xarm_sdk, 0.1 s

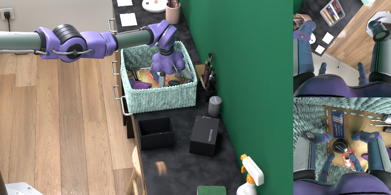R 804 -230 32, 16 -3 -99, -53 84 -11, 88, tips 0 -55 179, 53 0 179, 0 53 179, -55 0 179. L 785 180 338, 0 0 -100, -45 -89 0, 195, tips 0 110 179, 110 0 179, 0 -110 179, -110 0 179. Camera -45 -1481 1367, 37 63 -68, 86 -50 0
right.set_servo_cartesian([804.2, -229.5, 32.5, -173.8, 7.0, -147.3])
right.set_gripper_position(384)
right.move_thumb(0.0, -55.1, 179.2)
right.move_index(52.8, 0.2, 178.8)
right.move_middle(-0.1, 52.8, 178.8)
right.move_ring(-54.8, 0.2, 179.4)
left.set_servo_cartesian([785.0, 180.2, 338.2, -179.9, -0.1, -26.7])
left.set_gripper_position(850)
left.move_thumb(0.0, 109.8, 178.8)
left.move_index(109.9, 0.0, 178.8)
left.move_middle(0.0, -109.9, 178.8)
left.move_ring(-109.9, 0.0, 178.8)

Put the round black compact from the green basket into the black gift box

right.set_servo_cartesian([805.1, -230.0, 30.5, -173.5, 7.1, -146.7])
right.set_gripper_position(286)
right.move_thumb(0.0, -42.1, 179.2)
right.move_index(40.8, 0.2, 178.8)
right.move_middle(-0.1, 40.8, 178.8)
right.move_ring(-41.8, 0.2, 179.4)
left.set_servo_cartesian([784.9, 180.3, 338.0, -179.9, -0.1, -26.7])
